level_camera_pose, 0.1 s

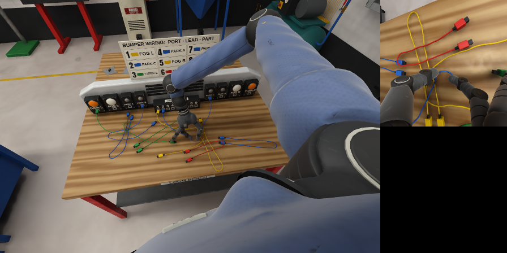R 20 844 559, 30 91 -28, -95 31 0, 78, tips 0 -24 176, 15 131 151, -15 23 178. Base. Head -30 53. Camera 1752, 0 80 60, 100 0 0
R505711390530591472405531500078t500500500i500500500m500500500 B500500500 E500500

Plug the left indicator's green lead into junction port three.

R505711390530593479405532502078
